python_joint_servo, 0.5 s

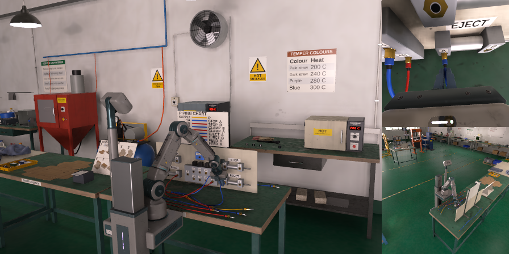R joints 15 29 -10 111 56 19 -73, 607 -181 884, 51 0 -86, 0 -100 0, 6. Torso joints 455. Base. Camera -1317 -1062 1625, 85 50 -16, 50 -87 -3
arm.servo_j([0.255, 0.506, -0.176, 1.943, 0.974, 0.336, -1.267])
arm.gripper.move(0.006)
torso.move(0.455)
base.move(0.000, 0.000, 0.000)

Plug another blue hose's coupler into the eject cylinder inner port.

arm.servo_j([0.253, 0.504, -0.184, 1.946, 0.967, 0.341, -1.258])
arm.gripper.move(0.020)
